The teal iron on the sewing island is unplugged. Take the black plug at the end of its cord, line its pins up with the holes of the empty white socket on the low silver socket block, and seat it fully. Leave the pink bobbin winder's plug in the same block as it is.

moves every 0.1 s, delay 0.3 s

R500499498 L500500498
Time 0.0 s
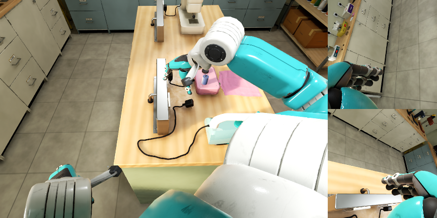C552 R510576330500600500428500569063t510492581i514569582m503570583r492570580l481569568e566554289 L460592275500600499572499431064t510508581i514431582m503430583r492430580l481431568e468586217 E453552

hold
Rr500493501l500499501
Ri501500500m501500500r500472496l501484505 L500499498
Ri502500500r501461481l504464497
Rm501500500r502467465l505460478
Rr502485469l503476470
Rl501493478
Rr500500495l500500490
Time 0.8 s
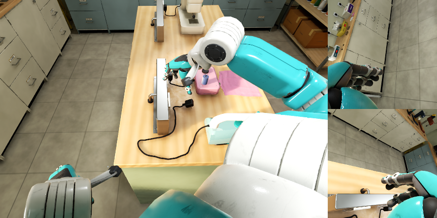C552 R510576330500600500428500569063t510492581i516569582m504570583r493529561l485532564e566554289 L460592275500600499572499431064t510508581i514431582m503430583r492430580l481431568e468586217 E453552

Rt500501500i500499500m500499500
R502499502501502500500t500507501i500493501m500495500r500500499l500501497
R505497509502505500500t500507501
R509496517502509499500t500506500i500494500m500495500
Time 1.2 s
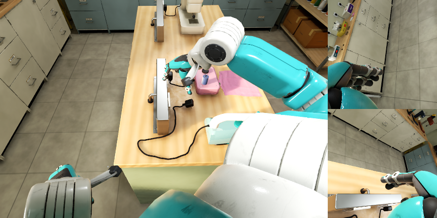C552 R510576330500600500428500569063t510493581i516569582m504570583r494526544l486525541e566554289 L460592275500600499572499431064t510508581i514431582m503430583r492430580l481431568e468586217 E453552

R512495524503512499500t500501500i499500500m500499500
R514493530504515499500t500515500i499494500m500492500r500500499
R517492534505517498500t500502500i500499500m500499500r499500500
R518492537505519498500t501514499i500493500m500493500r500500499
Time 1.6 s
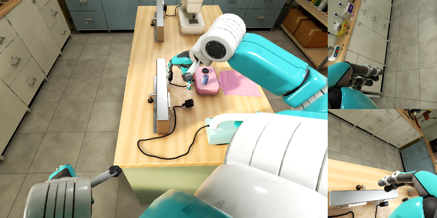C552 R513575338501600502437498577053t510500582i516562583m504564583r494526543l486526539e566553291 L460592275500600499572499431064t510508581i514431582m503430583r492430580l481431568e468586217 E453552

R519492538506519498500t500494500i501502500m500501500r500500501
R519492538506519498500
R518492538505519498500
R518492538505519498500
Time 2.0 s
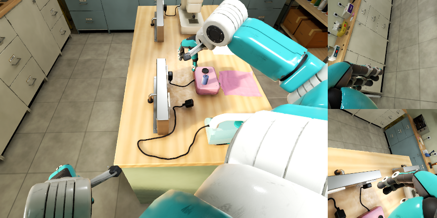C552 R520573352504600508456495590038t510510582i515557583m504559583r493526543l486526539e563547296 L460592274500600499572499431064t510508581i514431582m503430583r492430580l481431568e468586217 E453552

R520492538505520498500e480446519
R520492535506519499500e471450518
R514493529505515499500e466469517
R510493522504512499500
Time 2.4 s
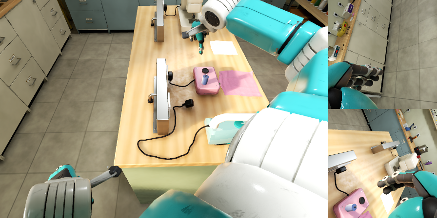C552 R528570369510599512482489598049t510501583i516561583m504561583r493526544l486526539e558531304 L460592274500600499572500431064t510508581i514431582m503430583r492430580l481431568e468586217 E453552

R507495516503509499500
R505497508502505499500
R502498501
hold
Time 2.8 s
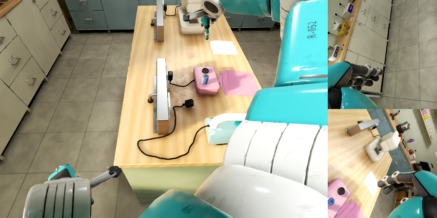C552 R534567382514598516503484599050t510501583i516561583m504561583r493526544l486526539e546522309 L460592274500600499572499431064t510508581i514431582m503430583r492430580l481431568e468586217 E453552

hold
hold
hold
hold
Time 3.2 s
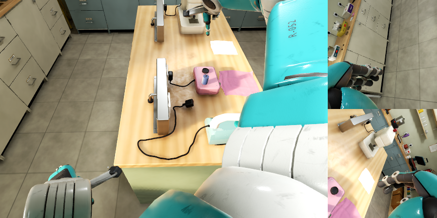C552 R535567384515597517506482598050t510501583i516561583m504561583r493526544l486526539e545522310 L460592274500600499572500431064t510508581i514431582m503430583r492430580l481431568e468586217 E453552

R500499494
R500498493
hold
hold
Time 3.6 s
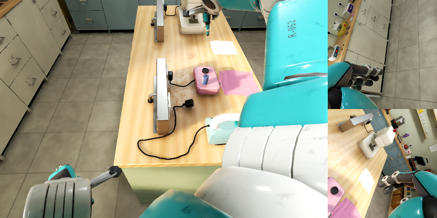C552 R535567384515597517506482598050t510501583i516561583m504561583r493526544l486526539e545522309 L460592274500600499572499431064t510508581i514431582m503430583r492430580l481431568e468586217 E453552

hold
hold
R500500496 L500501498
R501503496e499505501 L500504498e500503502
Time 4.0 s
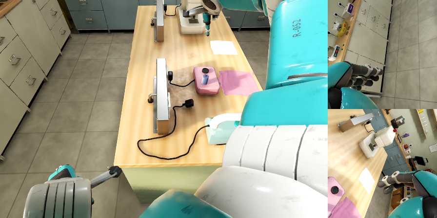C552 R535567383515597516506482598050t510501583i516561583m504561583r493526544l486526539e546522309 L460592274500600499572499431064t510508581i514431582m503430583r492430580l481431568e468586217 E453552

R501507496e499509501 L500507498e500507502
R500511497e498513501 L500511498e500512503
R500514497e498516501 L500515499e500515503
R500517497e498519501 L500518499e500519502
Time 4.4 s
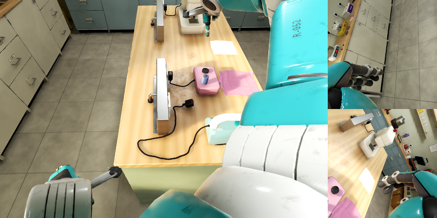C552 R535567383516597516506482598050t510501583i516561583m504561583r493526544l486526539e546523309 L460592274500600499572499431064t510508581i514431582m503430583r492430580l481431568e468586216 E453552

R500521496e498521501 L500521498e500520501
R500524496e498523501 L500525498e500521499
R500523496e498523501 L500524498e500521500
R500521497e498522501 L500522498e500521501
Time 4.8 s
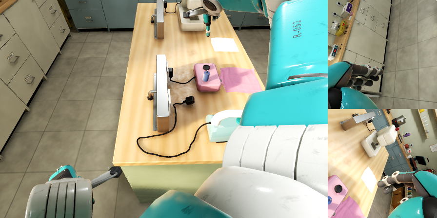C552 R535567383515597516506482598050t510501583i516561583m504561583r493526544l486526539e546523309 L460593274500600499572500431064t510508581i514431582m503430583r492430580l481431568e469586216 E453552

R500520497e498521501 L500520498e500521502
R500519497e498521501 L500520498e500521503
R500521497e498522501 L500522498e500521502
R500520496e499522501 L501521498e500521502
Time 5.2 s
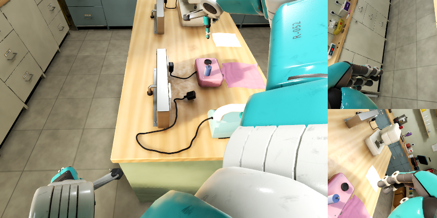C552 R536569383515597516506482598050t510501583i516561583m504561583r493526544l486526539e546523309 L460594274500600499572499431064t510508581i514431582m503430583r492430580l481431568e469586215 E453552

R500520496e499522501 L501520498e500521503
R501521497e499522501 L500521499e500521503
R501520497e498522501 L500521499e500521502
R500519497e499521501 L500520498e500521503
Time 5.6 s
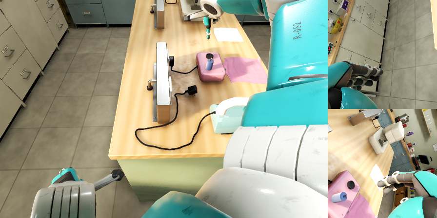C552 R536568382516597517506482598050t510501583i516561583m504561583r493526544l486526539e547524309 L461594273500600499572499431064t510508581i514431582m503430583r492430580l481431568e469587215 E453552

R500520496e499522501 L500520498e500521502
R500520496e499522501 L500520498e500521502
R500519497e499521501 L500520498e500521503
R500520497e498522501 L500522499e500521502
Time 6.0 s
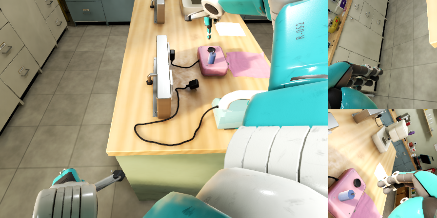C552 R536569382516597516506483598050t510501583i516561583m504561583r493526544l486526539e547523309 L461594273500600499572500431064t510508581i514431582m503430583r492430580l481431568e470586215 E453552

R500520497e498522501 L500521499e499521502
R500519497e499522501 L500520498e499521503
R500520497e499522501 L500521498e500522502
R500521497e498523501 L500522498e500522502
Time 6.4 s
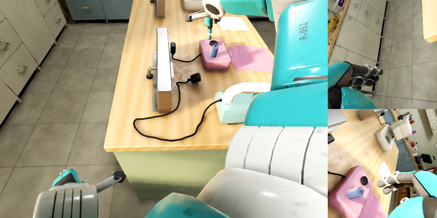C552 R537569381516597516506482598050t510501583i516561583m504561583r493526544l486526539e548523308 L462594273500600499572499431064t510508581i514431582m503430583r492430580l481431568e470586214 E453552

R500522497e499523501 L500522498e500522502
R500520497e499522501 L500520499e500521503
R500519497e499521501 L500520499e500521503
R501520497e499522501 L500520498e499521502
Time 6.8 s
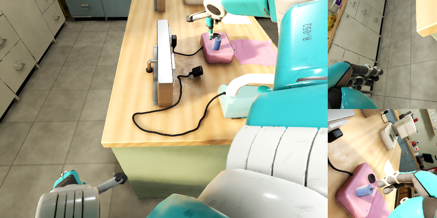C552 R537569381515597516506482598050t510501583i516561583m504561583r493526544l486526539e549523308 L462594272500600499572499431064t510508581i514431582m503430583r492430580l481431568e470586214 E453552

R501520497e499522501 L500520498e499521502
R500520497e499522501 L500521499e500521502
R500519497e499522501 L500520499e500521503
R500520497e499522501 L500521498e500521502
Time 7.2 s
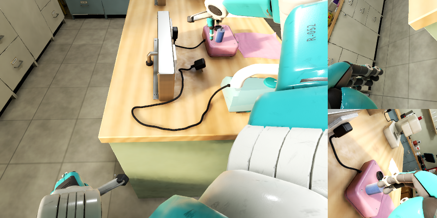C552 R538569380515597516506482598050t510501583i516561583m504561583r493526544l486526539e550524307 L463594271500600499572500431064t510508581i514431582m503430583r492430580l481431568e471586213 E453552

R500519497e500521501 L500520498e500521502
R501519497e500521501 L500521498e500521502
R501519497e500522501 L500521499e499521503
R500518497e500522501 L500519499e499521504
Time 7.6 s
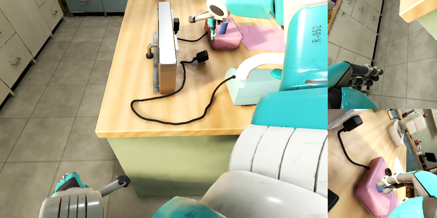C552 R539568379516597516506482598050t510501583i516561583m504561583r493526544l486526539e552524307 L464594271500600499572499431064t510508581i514431582m503430583r492430580l481431568e472587213 E453552

R500515497e500521500 L500516499e499521505
R500512497e500518500 L501512498e500518506
R501508497e500512500 L500508498e500512504
R501504497e499506501 L500504499e500505502
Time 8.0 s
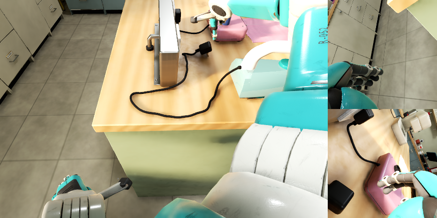C552 R540568379516597516506483598050t510501583i516561583m504561583r493526544l486526539e553525306 L465593270500600499572499431064t510508581i514431582m503430583r492430580l481431568e472588213 E453552

hold
hold
R500499497
hold
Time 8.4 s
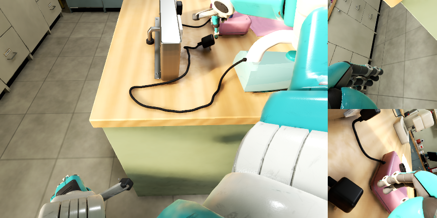C552 R540566378516597516506482598050t510501583i516561583m504561583r493526544l486526539e554524305 L465592270500600500572500431064t510508581i514431582m503430583r492430580l481431568e473587213 E453552

hold
L500500498 E499493
E496471
E492440
E489415
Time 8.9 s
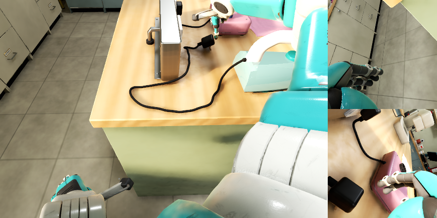C551 R540567378515597516506482598050t510501583i516561583m504561583r493526544l486526539e554525305 L465592269500600499572499431064t510508581i514431582m503430583r492430580l481431568e473587213 E453551

E488409
E490426
E494455
hold
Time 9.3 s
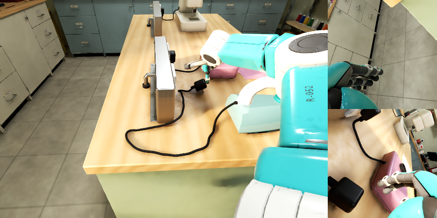C534 R534573377515597517501482598050t510501583i516561583m504561583r493526544l486526539e551531304 L464598265500600499575499434064t510508581i514431582m503430583r492430580l481431568e474593209 E451534

hold
hold
hold
hold
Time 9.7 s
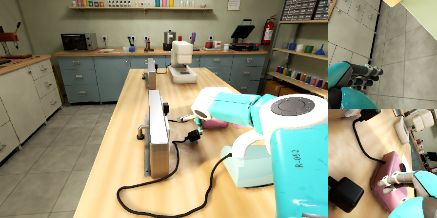C525 R530576376514597517499482598050t510501583i516561583m504561583r493526544l486526539e549534305 L463601263500600499577499436064t510508581i514431582m503430583r492430580l481431568e474596207 E450525

hold
R498506502499501500500
R496513507498501500500
R494518508498500500500
R495519507498500500500
R498517504
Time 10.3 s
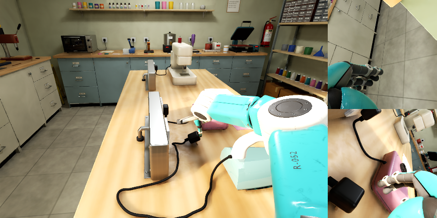C525 R529579378515598516500484599050t510501583i516561583m504561583r493526544l486526539e544533306 L463601263500600499577500436064t510508581i514431582m503430583r492430580l481431568e474596207 E450525

R499513501
R500509498
R500505497
R500502497
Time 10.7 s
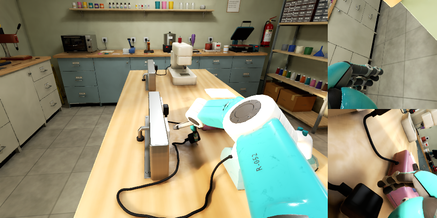C525 R528586381515598514500486599050t510501583i516561583m504561583r493526544l486526539e537537309 L463601263500600499577499436064t510508581i514431582m503430583r492430580l481431568e474596207 E450525

R500500497
hold
Rt500503500i500496500m500494500
Rt500510500i500489500m500488500
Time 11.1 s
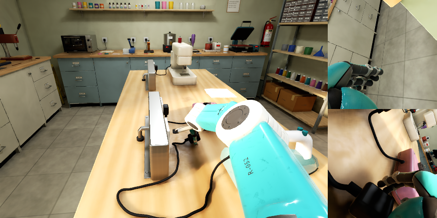C525 R528589382515598514500486599050t510501583i516561583m504561583r493526544l486526539e536538309 L463602263500600499577499436064t510508581i514431582m503430583r492430580l481431568e474596207 E450525

Rm500488500
Rt500508500i500489500m500488500
Rt500500499i499499499m500499499
Rt501510499i499496499m500496498r500500499l500500499
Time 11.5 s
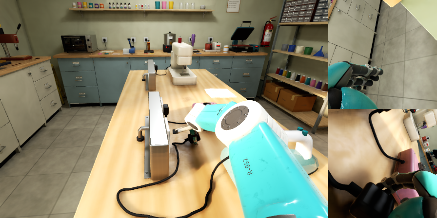C525 R528589382515598514500486599034t510508583i516552583m504551583r493526544l486526539e536538309 L463602263500600499577499436064t510508581i514431582m503430583r492430580l481431568e474596207 E450525

Rt502521496i499493498m500493497r500500498l500500498
Rt502524495i499490498m500490497l501500498
Rt501524493i499488497m500488496r500500498
Ri499486497m500486496r500500498l501500498
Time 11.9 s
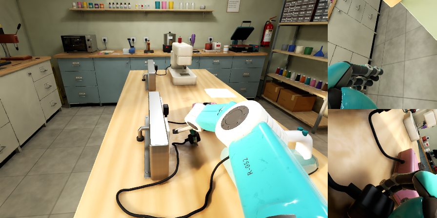C525 R528589382515598514500486599032t510508582i516551583m504550583r494526543l486526538e536538309 L463602263500600499577499436064t510508581i514431582m503430583r492430580l481431568e474596207 E450525

hold
Rr500500498
hold
Rt502525494i499488498m499488496r500500498l500500499
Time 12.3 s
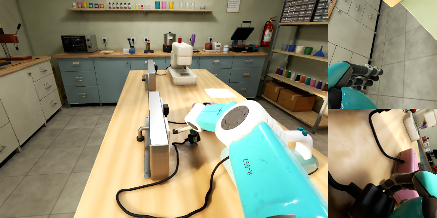C525 R528589382515598514500486599031t510509582i516549583m504550583r494526540l486526536e536538309 L463602263500600499577499436064t510508581i514431582m503430583r492430580l481431568e474596207 E450525

R502496496500497500500
R504494494500493500500
R507492492500489499500
R508492491501486499500
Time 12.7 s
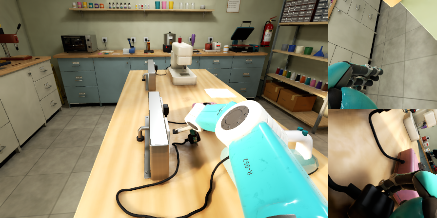C525 R528588382514598514498486599031t510508582i516549583m504549583r494526539l486526535e537538309 L463602263500600499577499436064t510508581i514431582m503430583r492430580l481431568e474596207 E450525

R508494490501484499500
R508497490501484498500
R509499491501484498500
R509501491500485499500
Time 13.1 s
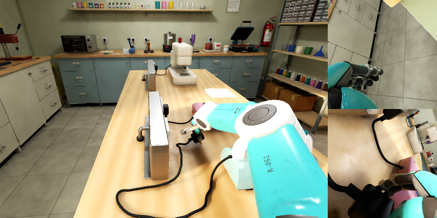C525 R531586379513598517479486597031t510508582i517549583m504549583r494526538l486526535e545538307 L463602263500600499577499436064t510508581i514431582m503430583r492430580l481431568e474596207 E450525

R508502491500486499500t503525493i498488497r500501499l500501499
R506503492500488499500
R505503493501491499500
R503502495501494499500t501519496i499491498m500491497
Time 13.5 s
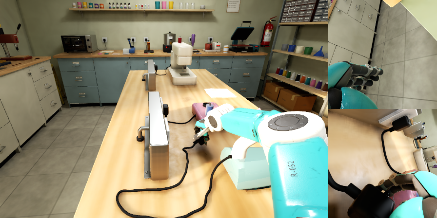C525 R535587377510597520458486590031t510508582i516549583m504549583r494526538l486526534e551541304 L463602263500600499577499436064t510508581i514431582m503430583r492430580l481431568e474596207 E450525

R502501496t500507499i500497499m500497499
R500499496t499499500i500501500m500501500
Rt499497500i500503500m500503500
Rt499495500i500505500m500505500
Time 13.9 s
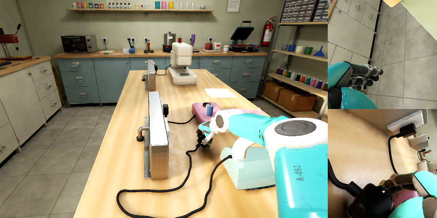C525 R536588376510597522450485585032t512508582i516550583m504549583r494527537l486527534e552542303 L463602263500600499577499436064t510508581i514431582m503430583r492430580l481431568e474596207 E450525

Rt499490499i500512499m500511499r500499502l500500501
Rt499494500m500509500r500499504l500499504
Rt499498500i500505500l500499503
Rt499502500
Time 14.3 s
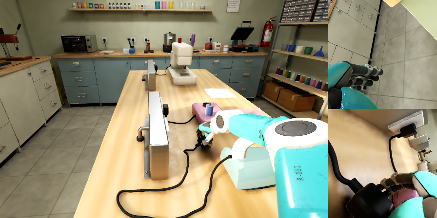C525 R536588376510597522450485585049t511500582i516560583m504558583r494526539l486527534e553542303 L463602263500600499577499436064t510508581i514431582m503430583r492430580l481431568e474596207 E450525

Ri500498500r500501503l500500502
Rl500500502
Rl500500502
hold
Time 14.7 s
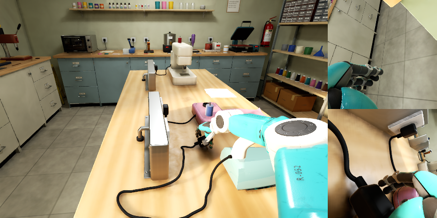C525 R536588376510597522450485585051t510501582i516561583m504561583r494526543l486526538e553542303 L463602263500600499577499436064t510508581i514431582m503430583r492430580l481431568e474596207 E450525

R500498497500500499500
R499499497500503497500
R499499496500506494500
R498498496500508491500
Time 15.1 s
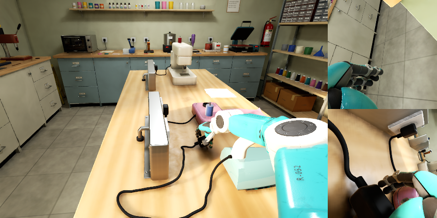C525 R536588376510597522450486585050t510501582i516561582m504561583r494527544l486526539e552542303 L463602263500600499577499436064t510508581i514431582m503430583r492430580l481431568e474596207 E450525

R498498496500510489500
R498498497501512488500
R499498497501512488500
R499499497501512488500
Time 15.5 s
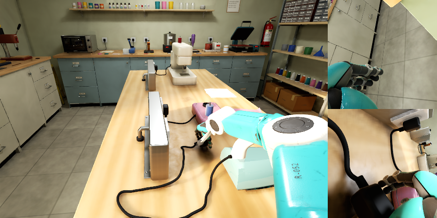C525 R536588376524595520458492591050t510501582i516561582m504561583r494527544l486526539e551540304 L463602263500600499577499436064t510508581i514431582m503430583r492430580l481431568e474596207 E450525

R499499498501512489500
R498499498501512489500
R498499497501511488500t500502500i500498500
R499499497501510489500t500508501i500496501m500497500r500500499l500500499
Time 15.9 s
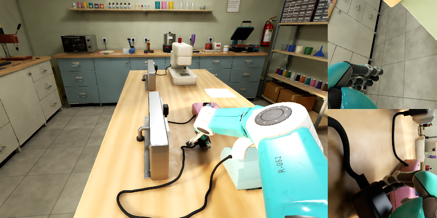C525 R536588376545588514476497597050t510501582i516561582m504561583r494527544l486526539e544537307 L463602263500600499577499436064t510508581i514431582m503430583r492430580l481431568e474596207 E450525

R499499498501510491500t500504500i500496500m501495500r499500500l501500500
R499499498500508493500t500505500i500497500m500498500
R499499497500505495500t500505500i500497500m500498500r500500499l500500499
R500498497500503497500t500499500i500499500r501500500l500500501
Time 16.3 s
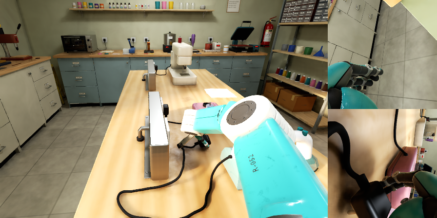C525 R536588376558581508489498599042t510506582i516557583m504559583r494527543l486526539e535536309 L463602263500600499577500436064t510508581i514431582m503430583r492430580l481431568e474596207 E450525

Ri500501500l500500501
Ri500501500r500500501l500500501
Rt500506500i500494500m500494500
Rt500512500i500488500m500488500
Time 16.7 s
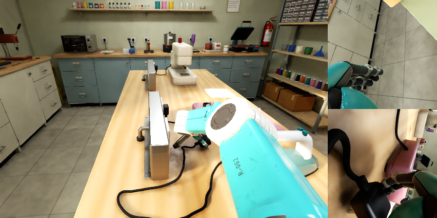C525 R535588376563578504494499600040t510506582i516556583m504557583r494527543l486526540e532537310 L463602263500600499577499436064t510508581i514431582m503430583r492430580l481431568e474596207 E450525

Rt500512500i500488500m500488500
Rt500503499i500500499m500500499
Rt501506499i499500499r500500498l500500498
hold
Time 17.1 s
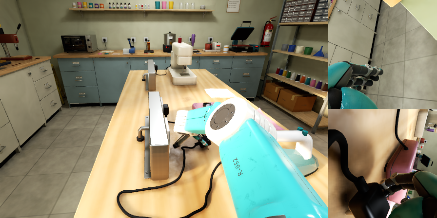C525 R535588376563578504494499600032t510508583i516551583m504550584r494527544l486526540e532537310 L463602263500600499577499436064t510508581i514431582m503430583r492430580l481431568e474596207 E450525

Rt501507499i499497500m500497499
Ri500496500r500500498l500500498
hold
hold
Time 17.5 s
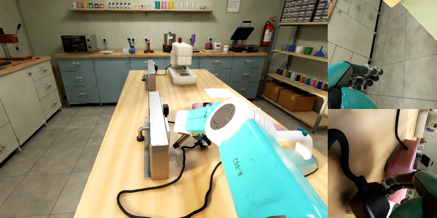C525 R535588376563578504494499600033t510510582i515553583m504553582r494527542l486526538e532537310 L463602263500600499577499436064t510508581i514431582m503430583r492430580l481431568e474596207 E450525

hold
hold
R501498498
hold
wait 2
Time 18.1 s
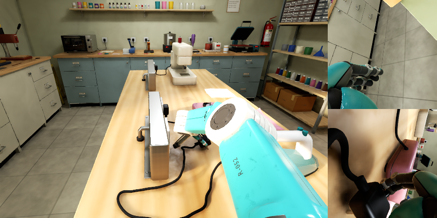C525 R535588376563578504494499600033t510510582i516553583m504552582r494527540l486526536e532537310 L463602263500600499577499436064t510508581i514431582m503430583r492430580l481431568e474596207 E450525

R504499495500500496500
R508499493500500492500
R513499491499500488500
R515499489499501486500
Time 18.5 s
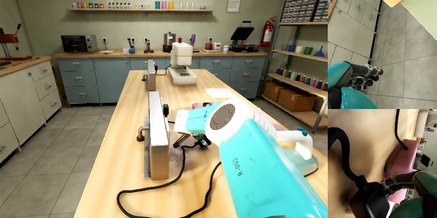C525 R536588376563577504494499600033t510510582i516553583m504552582r494527540l486526536e532537310 L463602263500600499577499436064t510508581i514431582m503430583r492430580l481431568e474596207 E450525

R516499489499501484500t499506500m500497500
R514500490499501483500
R512500491498501484500
R509500493499500487500e490503502
